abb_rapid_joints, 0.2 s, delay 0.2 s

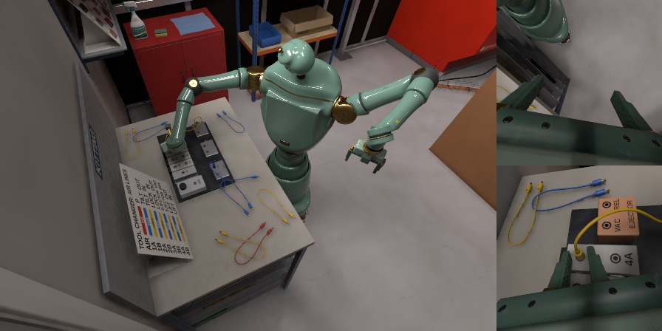R joints 105 48 -125 73 -149 118 -81, 500 -536 919, -25 -68 -69, -93 35 -1, 26. L joints 24 137 -13 127 163 -92 43, 284 392 1118, -14 -3 -99, 1 100 -3, 110. Torso joints 304. Base. Camera 1112 326 2020, -52 -30 -80, -51 86 0
T_ROB_R: MoveAbsJ [104.8,48.2,-125.2,73.5,-149.2,117.6,-81.1], vmax, fine, tool0;
T_ROB_R: g_MoveTo 26.1;
T_ROB_L: MoveAbsJ [24.1,136.6,-13.4,127.5,162.9,-92.2,43.2], vmax, fine, tool0;
T_ROB_L: g_MoveTo 110.0;
Set_torso [303.7];
Set_base [0.0,0.0,0.0];

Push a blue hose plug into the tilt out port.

T_ROB_R: MoveAbsJ [107.5,46.9,-126.1,74.8,-148.9,120.6,-82.0], vmax, fine, tool0;
T_ROB_L: MoveAbsJ [24.2,136.5,-13.5,127.5,162.8,-92.2,43.2], vmax, fine, tool0;
Set_base [0.1,0.1,0.0];
